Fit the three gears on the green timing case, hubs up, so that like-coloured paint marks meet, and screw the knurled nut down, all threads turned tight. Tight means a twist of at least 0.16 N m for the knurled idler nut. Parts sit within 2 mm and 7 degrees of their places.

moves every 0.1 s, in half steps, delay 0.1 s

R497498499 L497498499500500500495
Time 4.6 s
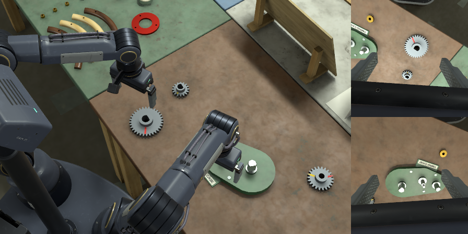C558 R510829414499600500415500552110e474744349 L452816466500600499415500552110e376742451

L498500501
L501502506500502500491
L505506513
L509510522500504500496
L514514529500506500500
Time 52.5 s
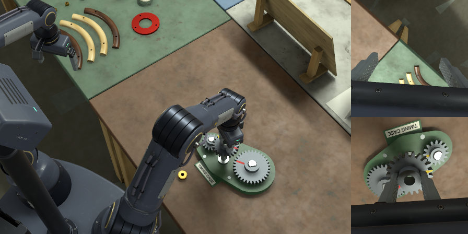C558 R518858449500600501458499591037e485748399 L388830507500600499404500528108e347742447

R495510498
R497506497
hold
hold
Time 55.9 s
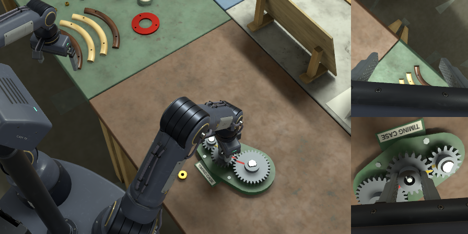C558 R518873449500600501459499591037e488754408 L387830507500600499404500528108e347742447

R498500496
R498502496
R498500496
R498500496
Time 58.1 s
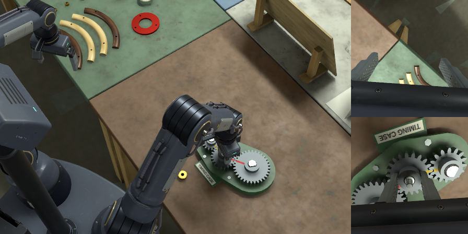C558 R518877449500600500459500591037e490756411 L387830507500600499404500528108e347742447

hold
hold
hold
hold
R498500496500500500515
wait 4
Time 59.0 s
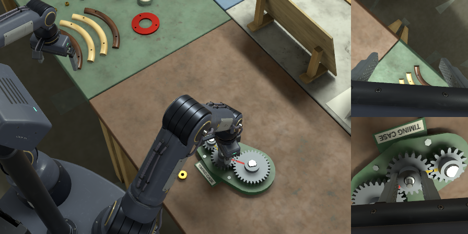C558 R518877449500600500459500591037e490756411 L387830507500600499404500528108e347742447

hold
R500498500
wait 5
R501500497
hold
hold
R499496498
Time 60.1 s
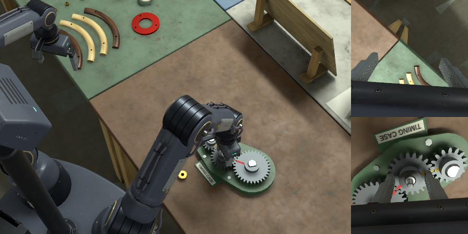C558 R518877449500600500459500591052e490756410 L387830507500600499404500528108e347742447

R499490498
R497482499
R496474500
R495466498
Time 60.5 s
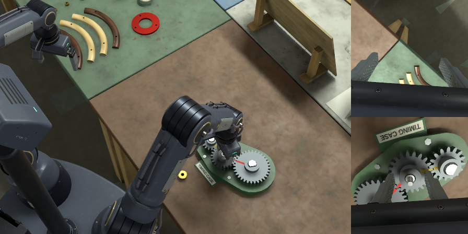C558 R518875449500600500459500591052e489755409 L387830507500600499404500528108e347742447

R492460497
R489456494500496500500
R483454492500492500500
R477454488500482500500
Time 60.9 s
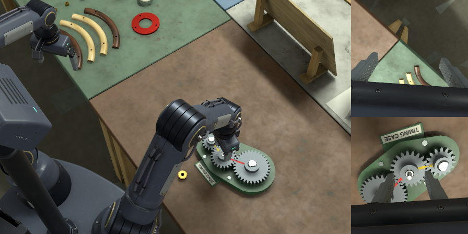C558 R516867448500600500458500591052e486751405 L387830507500600499404500528108e347742447

R469456487500474500503
R454464483500468500500
R444474480500468500504
R442486477500466500500
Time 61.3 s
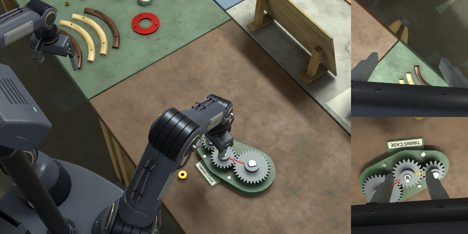C558 R509859446500600501442500581056e483747396 L387830507500600499404500528108e347742447

R442500475500466500500
R444514476499466503500
R445526478499466503500
R449532482500468500500
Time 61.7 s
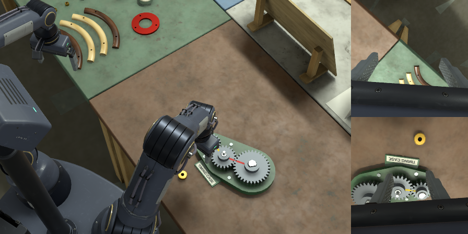C558 R497860441499600500423499564056e480744390 L387830507500600499404500528108e348742447

R454536485500470500500
R461538486500470500500
R469538487500472500500
R474538489500474500500
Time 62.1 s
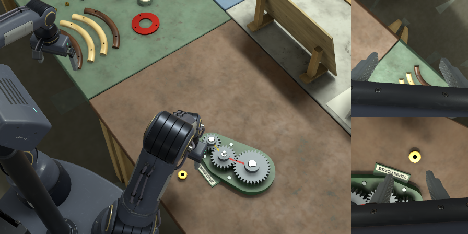C558 R488867438500600500411500546056e480745393 L387830507500600499404500528108e348742447

R482536493500478500500
R488530497501482502500
R492524497501486502500
R494518496500490500500
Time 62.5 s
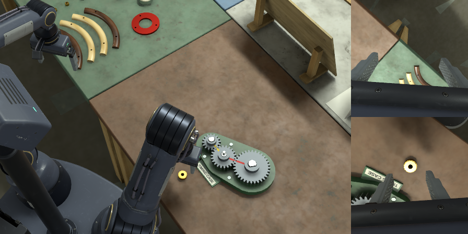C558 R485874438499600500405499532056e481747399 L387830507500600499404500528108e347742447

R497512497500494500500
hold
hold
hold
